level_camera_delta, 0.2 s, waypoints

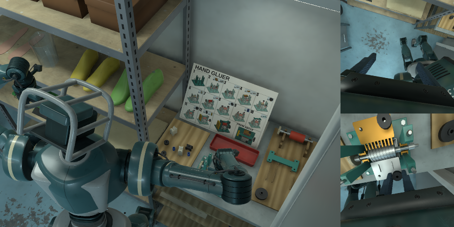R 180 1326 671, 0 100 0, 89 0 -46, 25. L -515 989 810, 0 100 0, 88 0 -47, 110. Base. Camera 1421, -2 79 62, 100 2 0

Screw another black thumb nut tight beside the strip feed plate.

R500502500499501500496 L500500500501499500500 B500500500
